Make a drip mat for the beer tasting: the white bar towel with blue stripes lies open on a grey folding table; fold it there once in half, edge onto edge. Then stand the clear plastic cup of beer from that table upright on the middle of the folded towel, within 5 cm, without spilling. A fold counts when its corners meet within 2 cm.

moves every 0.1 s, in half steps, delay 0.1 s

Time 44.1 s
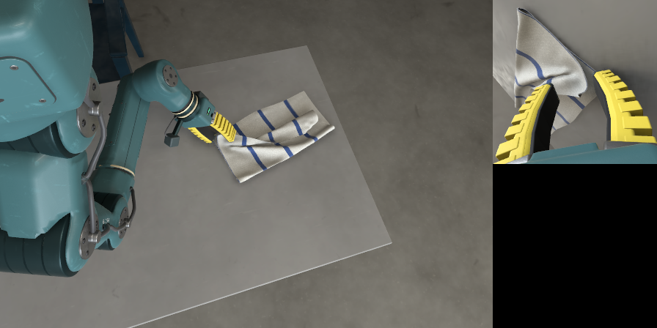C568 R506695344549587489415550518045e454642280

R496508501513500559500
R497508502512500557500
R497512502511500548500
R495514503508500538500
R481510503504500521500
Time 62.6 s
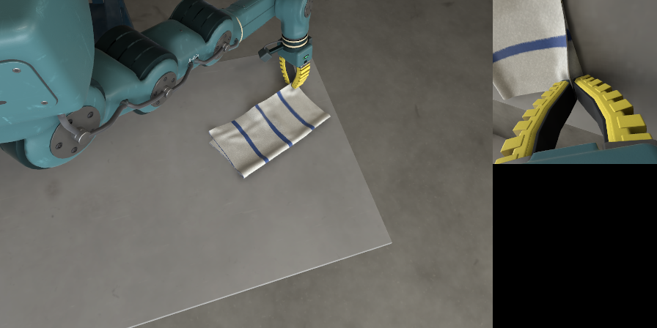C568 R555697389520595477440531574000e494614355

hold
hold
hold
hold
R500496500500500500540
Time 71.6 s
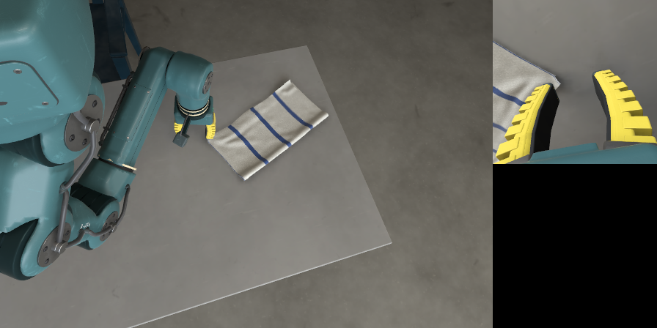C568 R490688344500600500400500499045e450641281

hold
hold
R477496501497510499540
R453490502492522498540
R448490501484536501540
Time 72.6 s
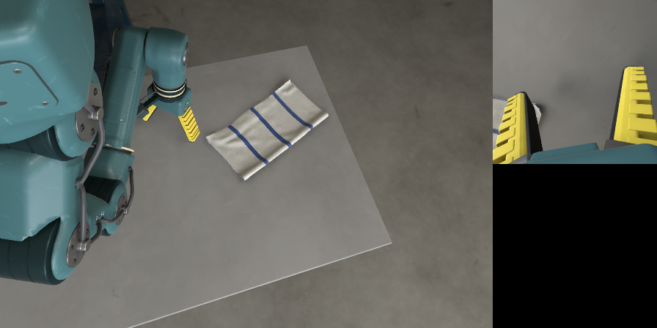C568 R474685345490597480411501546092e455638285

R458498502481550515500
R458498502482550517500
R459498503485550520500
R459500503487550521500e497484502
R459502503488550522500e496498493
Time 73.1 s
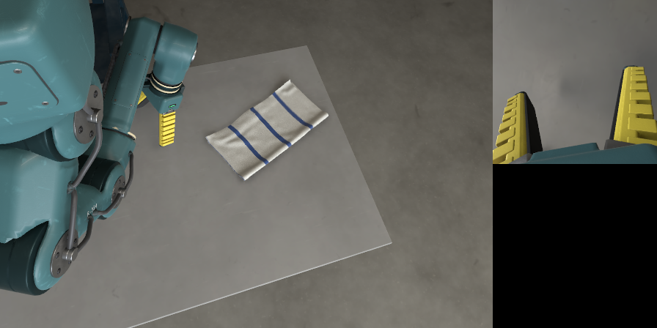C568 R462685346464590474442500582092e455629290

R459504503490552521500
R459504503491552523500
R457502505495550525500
R458506506498550526500
R458508506500550524500
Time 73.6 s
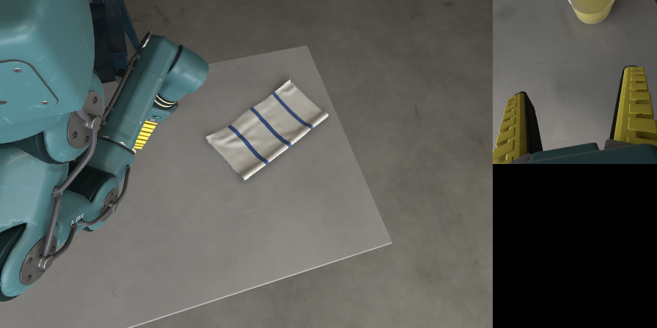C568 R451685347437577492487500599092e453628286

R451512506501550523500
R446514505503546522500
R447518504506532516500
R453520505504514507500
R472514505501504502500
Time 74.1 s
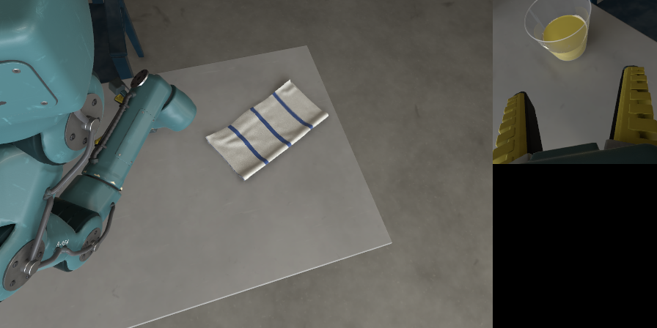C568 R437689348426565519525500597092e447631273

hold
hold
hold
R479508502
R458516506
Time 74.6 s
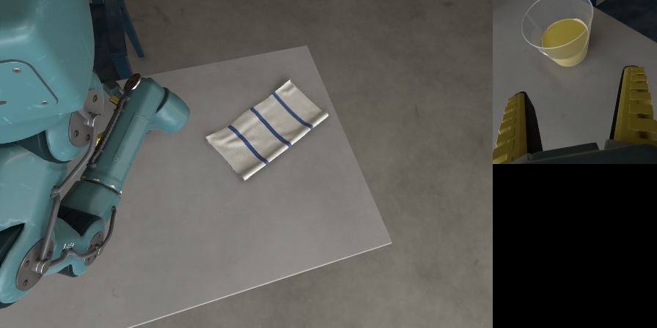C568 R435691349426565520526500597092e449632270

R441520508
R431520512501500502500
R437514513
R450506512503500501500
R464504507
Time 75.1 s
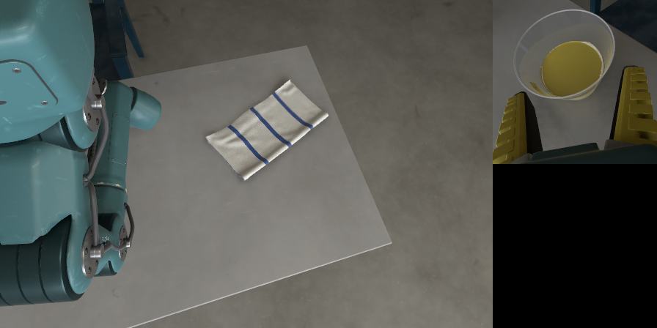C568 R417695352426564519525500597092e460633269

R474502505
R486500504
R494500502
hold
Re501544487
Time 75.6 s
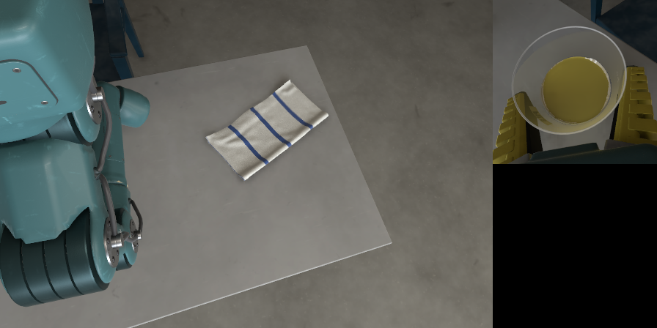C568 R414696353426564520525499597092e462633270

hold
hold
R500500500500500500478
hold
hold
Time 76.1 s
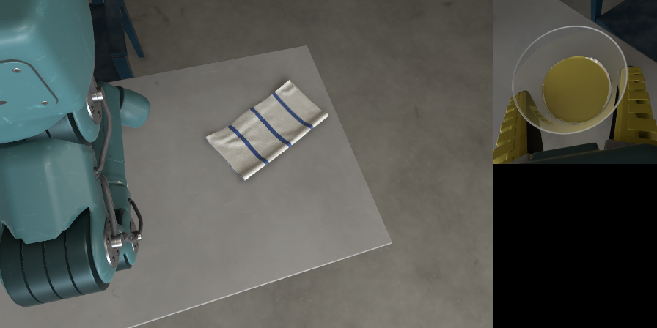C568 R414696353426564520525499597079e462633270

hold
hold
hold
hold
R500498500500500500493
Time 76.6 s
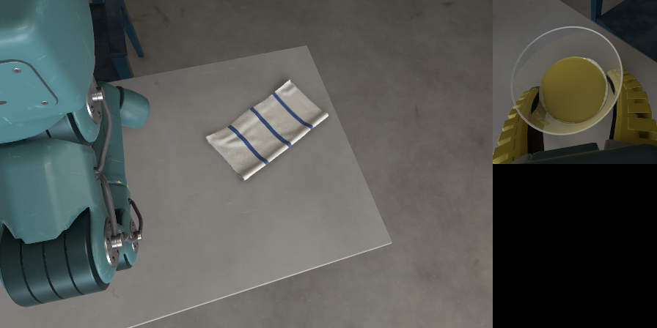C568 R414696353426564520525499597070e462633270

R500498500500500500504
hold
hold
hold
hold
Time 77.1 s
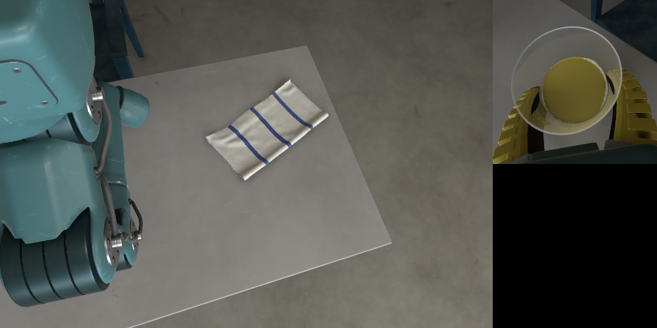C568 R414696353426564520525499597069e462633270

hold
R510484501
R522468500
R539456500500502500500
R554450502500504500500
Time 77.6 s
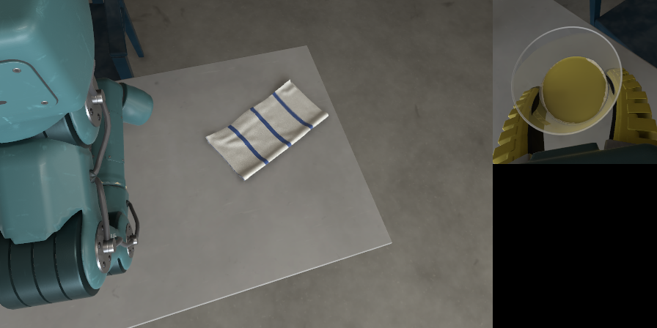C568 R417691353426564520526499597069e461632269

R573458501500512500500
R588474501498520501500
R595488501498528501500
R594498504499532498500
R592500504499534498500
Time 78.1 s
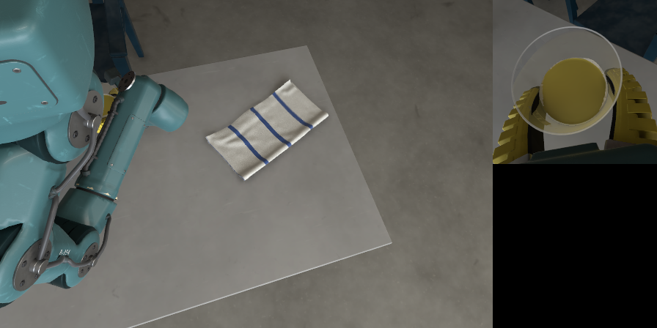C568 R439683353430564533543499590069e447632267

R590502502499536498500
R590502502500536500500
R590500502500536500500
R592500504499536498500
R592502504499536498500
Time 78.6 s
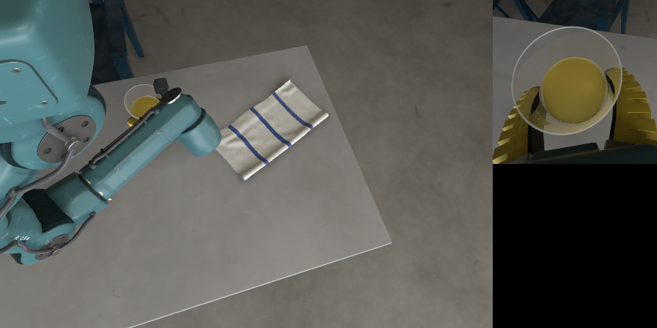C568 R466683354447564556572499569069e435634278

R592500504500536500500
R593500503500538500500
R593500503499538498500
R592500501499536498500
R592500501499536498500
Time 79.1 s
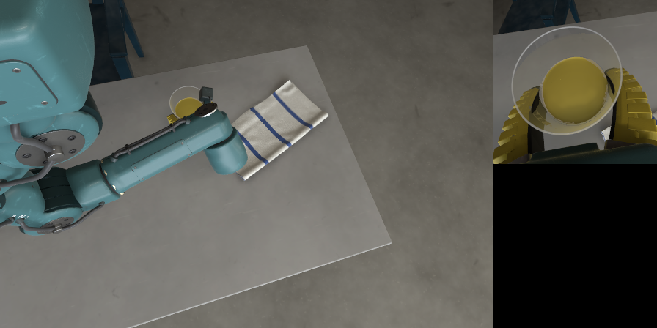C568 R489683354466564569590500544069e437636286

R592500501499536498500
R592500501500538500500
R595500501500536500500
R598502502499532498500
R599506501499526498500
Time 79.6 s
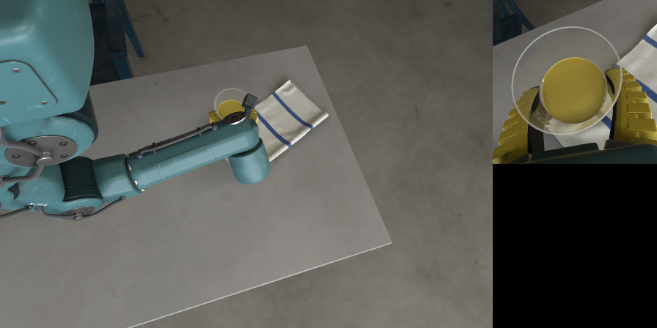C568 R517683354493564577600500510069e447640293

R594520500499518498500
R585536501499510498500
R563544501
R540544499
R523536499
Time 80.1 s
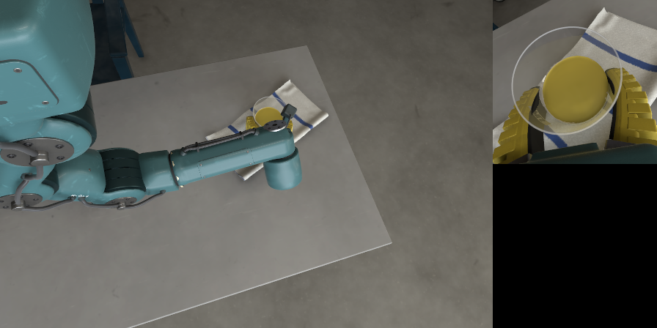C568 R536691354499564577600500502069e460642298

R514524500
hold
hold
hold
hold
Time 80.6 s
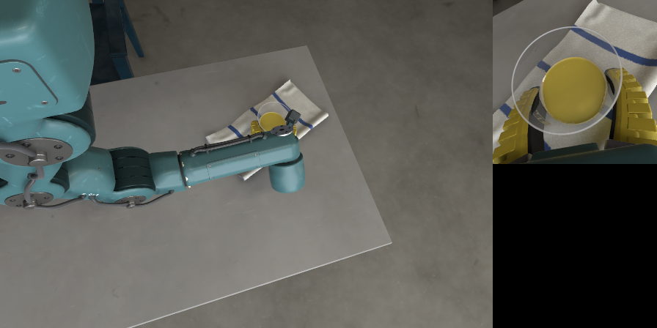C568 R538695354500564577600499501069e464643299

R500502500500500500518
hold
hold
hold
R501500497
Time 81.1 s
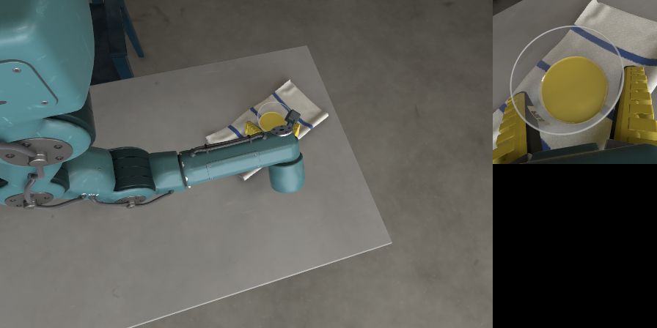C568 R538696354500564577600499501091e464643299

R500496478
R502492456
R501482434
R502468424
R501452430
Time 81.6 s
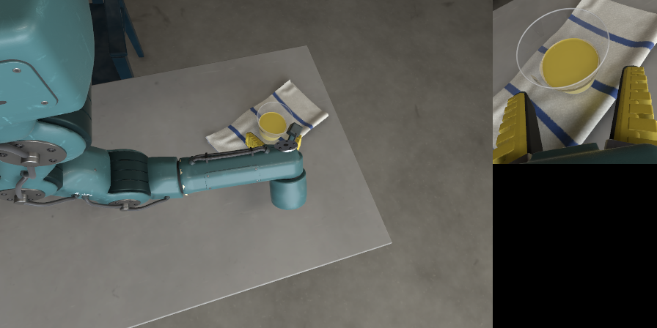C568 R538691341500564577600499501091e463642298

R501442441
R500446457
R500458471
R501476487
hold
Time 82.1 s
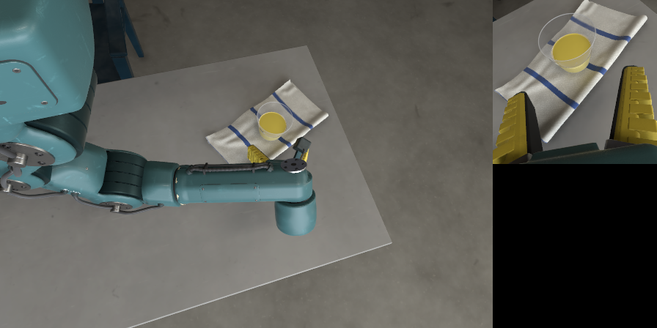C568 R538679330500564577600499501091e463640297

hold
hold
hold
hold
hold
